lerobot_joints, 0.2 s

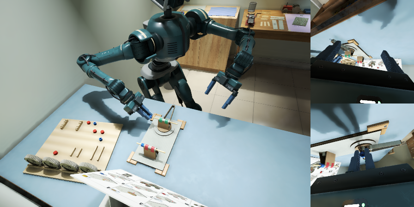R joints 104 128 -113 135 95 -47 -28, 309 -387 70, 62 34 -71, -48 88 0, 14. L joints 86 11 -81 75 105 -69 -39, 485 -107 127, -10 -56 -82, 98 -18 0, 110. Torso joints 329. Base. Camera 825 -676 712, -61 40 -69, 61 79 -9
{"right_j1.pos": 104.5, "right_j2.pos": 128.0, "right_j3.pos": -113.1, "right_j4.pos": 134.7, "right_j5.pos": 94.9, "right_j6.pos": -46.5, "right_j7.pos": -27.9, "right_grip.pos": 13, "left_j1.pos": 86.2, "left_j2.pos": 10.9, "left_j3.pos": -81.5, "left_j4.pos": 75.5, "left_j5.pos": 105.5, "left_j6.pos": -69.0, "left_j7.pos": -39.4, "left_grip.pos": 100, "t1.pos": 328.5, "forward.pos": 0.0, "left.pos": 0.0, "turn_left.pos": 0.0}

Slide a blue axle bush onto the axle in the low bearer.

{"right_j1.pos": 104.5, "right_j2.pos": 126.6, "right_j3.pos": -113.3, "right_j4.pos": 134.7, "right_j5.pos": 94.0, "right_j6.pos": -45.9, "right_j7.pos": -26.2, "right_grip.pos": 8, "left_j1.pos": 86.2, "left_j2.pos": 10.9, "left_j3.pos": -81.5, "left_j4.pos": 75.5, "left_j5.pos": 105.5, "left_j6.pos": -69.0, "left_j7.pos": -39.4, "left_grip.pos": 100, "t1.pos": 328.5, "forward.pos": 0.0, "left.pos": 0.0, "turn_left.pos": 0.0}
